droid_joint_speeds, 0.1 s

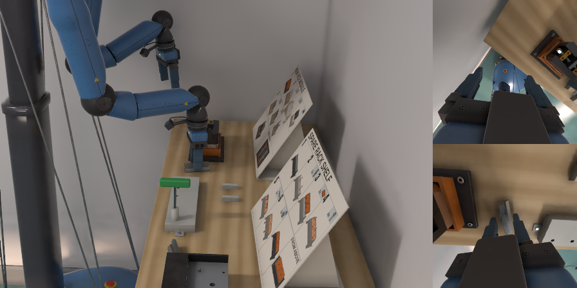R joints -32 7 82 0 -89 17, 416 -5 888, 0 0 -100, 26 -97 0, 36. L joints 29 -19 137 0 -111 -1, 294 334 1051, 11 6 -99, 47 -88 0, 94. Torso joints 845. Base. Camera 499 -1695 1700, -1 92 -40, 100 3 4

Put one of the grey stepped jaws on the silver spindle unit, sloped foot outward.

[0.00, -0.01, 0.01, 0.00, 0.00, 0.00, 1.00, 0.00, -0.01, 0.01, 0.00, 0.00, 0.00, 0.00, 0.000, 0.000, 0.000, 0.00]
